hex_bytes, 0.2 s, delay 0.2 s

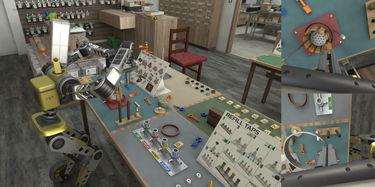R -72 519 1104, 0 100 0, -79 0 -62, 3. L -205 631 1329, 0 100 0, -9 0 -100, 8. Base. Camera 817, 0 48 88, 100 0 0

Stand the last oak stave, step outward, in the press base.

800800800800800800FEE7FD7FC932800800800FFF800800800
